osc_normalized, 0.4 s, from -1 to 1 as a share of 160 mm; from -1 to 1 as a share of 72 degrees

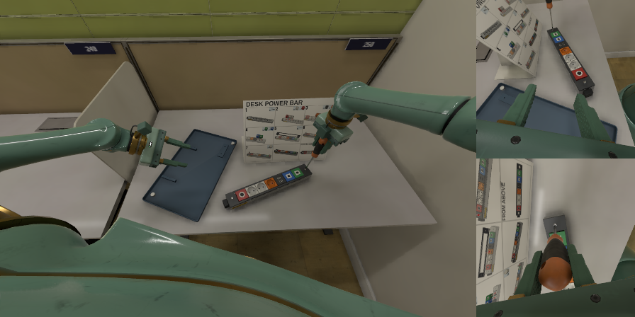R 572 -172 961, 1 0 -100, -76 -65 0, 33. L 374 278 999, 34 -75 -57, -94 -19 -30, 55. Base. Head 16 54. Camera 116 20 1426, 56 16 -81, 27 -96 0

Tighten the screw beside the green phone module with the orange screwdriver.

[-0.003, -0.010, -0.002, -0.005, 0.000, 0.678, 0.58, 0.000, 0.000, 0.000, 0.000, 0.000, 0.000, 0.01, 0.000, 0.000, 0.000, 0.000, 0.000]
